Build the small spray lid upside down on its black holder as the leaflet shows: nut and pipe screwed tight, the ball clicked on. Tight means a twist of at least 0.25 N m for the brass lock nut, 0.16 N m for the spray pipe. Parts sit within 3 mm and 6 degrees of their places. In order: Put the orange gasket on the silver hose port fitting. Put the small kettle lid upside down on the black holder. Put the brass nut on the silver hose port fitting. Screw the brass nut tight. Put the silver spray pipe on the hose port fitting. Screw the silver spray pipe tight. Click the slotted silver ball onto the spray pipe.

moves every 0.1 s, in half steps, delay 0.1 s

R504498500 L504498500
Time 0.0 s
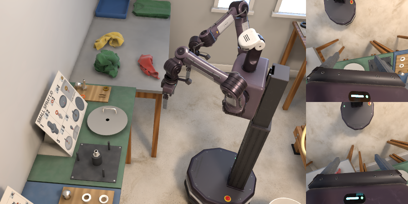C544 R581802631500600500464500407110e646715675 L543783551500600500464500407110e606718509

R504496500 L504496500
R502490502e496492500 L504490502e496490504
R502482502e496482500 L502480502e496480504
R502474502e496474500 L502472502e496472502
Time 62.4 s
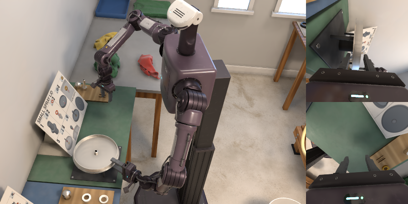C544 R455835610500600500422500563052e502724650 L475842493417500556500400500041e545773430

R487522595500480500500 L549476444e544472458
R485522593500480502500 L534458439
R487522595502480502500 L520450436
R489522595502480500500 L512448435
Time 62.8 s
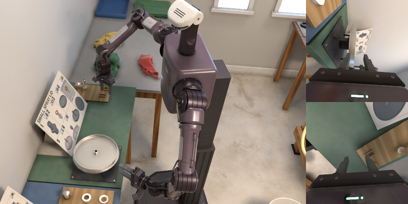C544 R451842635500600500412500548052e505724653 L484833478417500556500400500041e552764419

R489522595500480500500 L512452441
R489524593500480500500e487502491 L512460453
R490528583500482500500 L511470465
R490530565500486502500 L508480475
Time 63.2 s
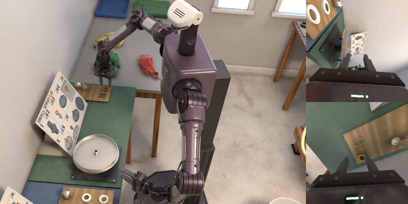C544 R449847653500600500407500536052e503725651 L485826469417500556500400500041e555754412

R498532538502492502500 L505488486
R501526514 L503496494
R502516502
R504508500500500500500
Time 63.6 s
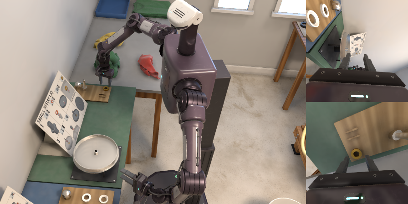C544 R448853658500600500405500533052e500729648 L486824467417500556500400500041e556752411

hold
hold
R502498498
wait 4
R500498496 L502500498
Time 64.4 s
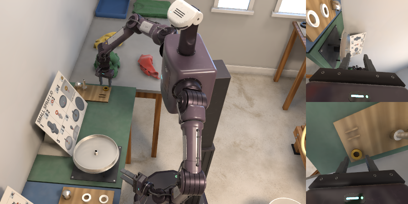C544 R448854658500600500405500533052e500729648 L486824467417500556500400500041e556753411

L502502496
R502498498
hold
L502498500
R502500498
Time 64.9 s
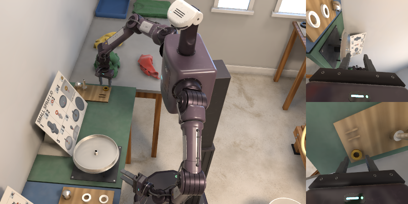C544 R448854658500600500405500533052e500729648 L486825467417500556500400500041e556753411

R504514496
R505526494
R502530496
R502526498
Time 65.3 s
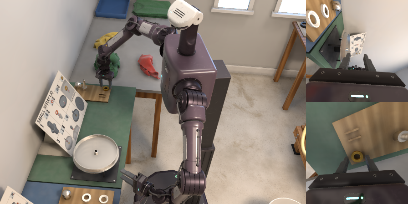C544 R448860657500600500405500533052e498733646 L486825467417500556500400500041e556753411

R502514498
R502504500
hold
hold
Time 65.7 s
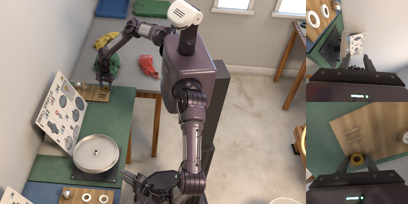C544 R448861657500600500405500533052e497734645 L486825467417500556500400500041e556753411

R502498498500498500460
R502498498500500500460
R500498498500500500460
R502498498500500500460
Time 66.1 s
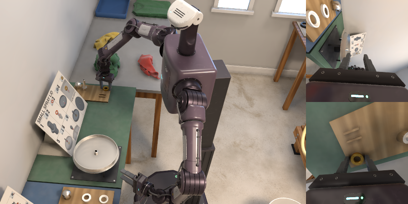C544 R448861657500600500405500532039e497735645 L486825467417500556500400500041e556753411

R502498498500500500461
hold
R502496500
R502484498
R502470498
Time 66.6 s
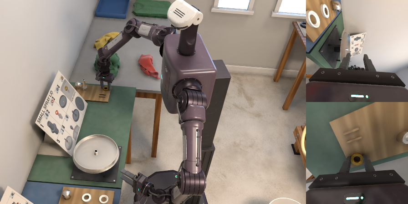C544 R448859657500600500405500532038e498734645 L486825467417500556500400500041e556753411

R502456500
R504448500
R504456498
R502470498
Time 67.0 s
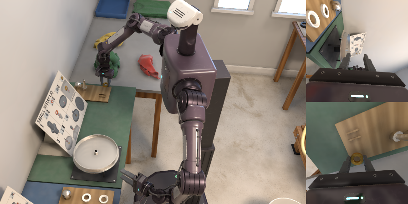C544 R448850657500600500405500532038e502727650 L486825467417500556500400500041e556753411

R500484500
R500492500
hold
hold
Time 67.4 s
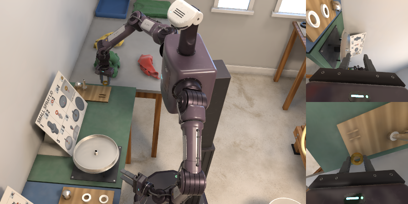C544 R448848657500600500405500532038e502726650 L486825467417500556500400500041e556753411

hold
R503486490500496500500
R502474478500492500500
R501462466500488500500
R501454452500482500500
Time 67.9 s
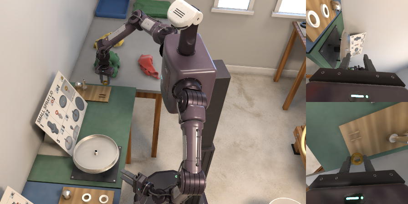C544 R448845654500600500404500528038e504724652 L486825467417500556500400500041e556753411

R500450436500478500500
R502454420500476500500
R501466408500474500500
R499480400500474500500
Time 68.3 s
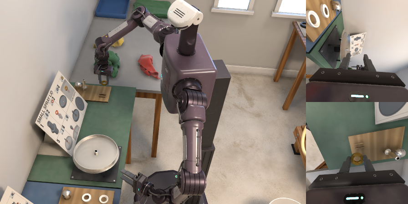C544 R448835639500600500401500511038e506720653 L486825467417500556500400500041e556753411

R500490396500476500500
R500494394500476500500
R500496396500476500500e453502469
R499498400500476500500e445502461
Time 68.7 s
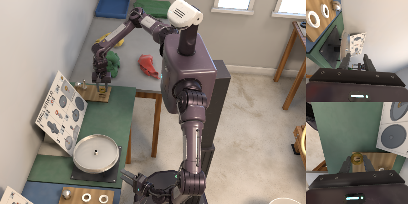C544 R448833615500600500400500492038e497721648 L486825467417500556500400500041e556753411

R496496397500476500500
R496498393498476500500
R496500393498476500500
R496498395500478500500
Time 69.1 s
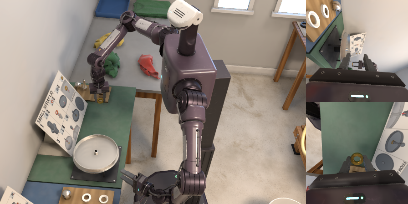C544 R447833592500600500404500473038e486723637 L486825467417500556500400500041e556753411

R498498395500478500500
R500498398500476500500
R497498399500476500500
R497498399500476500500
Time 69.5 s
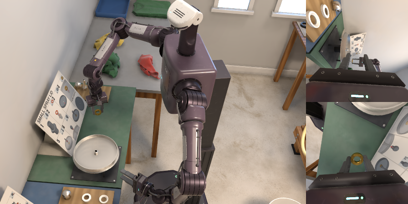C544 R445833565500600501411500454038e475726622 L486825467417500556500400500041e556753411

R495500399500476500500
R495500399500476502500
R500500398498476502500
R502502398498476500500
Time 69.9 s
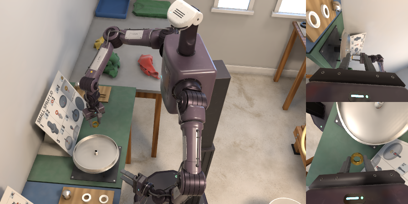C544 R444833545500600501420500440038e469729602 L486825466417500556500400500041e556753411

R501504404500476500500
R498506411500478500500
R499506426500480500500
R501504442498484502500
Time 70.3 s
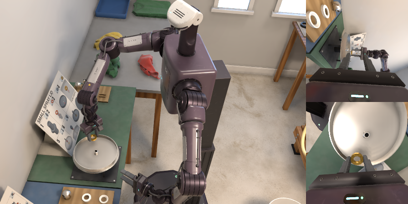C544 R444835522501600501433501426038e467731582 L486825466417500556500400500041e556753411

R504502462498490502500
R502502480500494500500
R501500490500496500500
R503500494
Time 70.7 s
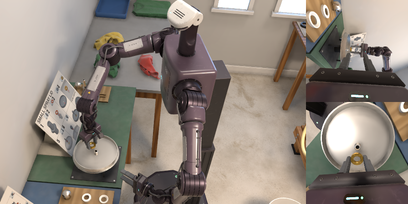C544 R444836515500600501437501422038e468731576 L486825466417500556500400500041e556753411

R502500496500498500500
hold
R502498502
hold
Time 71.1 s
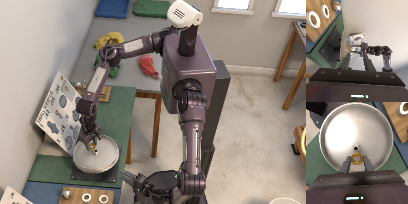C544 R444836514500600501438501421038e469732575 L486825466417500556500400500041e556753411

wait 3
R502498504
R501498506
hold
hold
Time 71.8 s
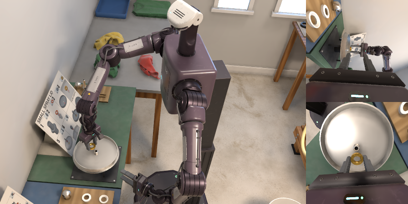C544 R444836515500600501438501421038e468732575 L486825466417500556500400500041e556753411

hold
R504498502
R508498505 B502499501
R511498507 B504499503
R513498509500502500500 B507498505
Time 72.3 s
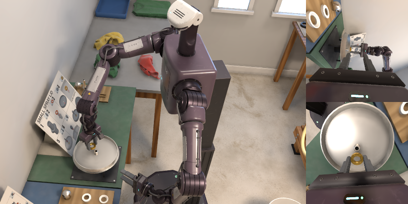C544 R445836515500600501439501421038e467732576 L485825466417500555500400500041e555753411

R515498509 B509497506
R519498512500504500500 B510497507
R523498514 B511497508
R529498515498504500500 B513496509
